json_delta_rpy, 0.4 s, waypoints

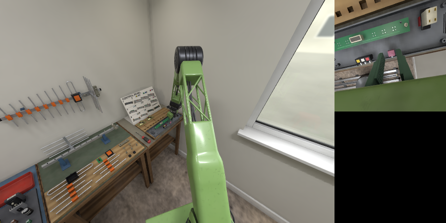R 869 -108 38, 21 14 -97, 55 -84 0, 30. Base. Camera 25 169 761, 79 -23 -56, -28 -96 0

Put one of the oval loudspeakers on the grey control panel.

{"arm": {"position": {"x": 27.8, "y": 101.9, "z": 18.3}, "rotation": {"roll": -4.3, "pitch": 6.1, "yaw": -0.1}, "grip": 0.38}, "base": {"forward": 0.0, "left": -0.1, "turn_left": 0.0}}
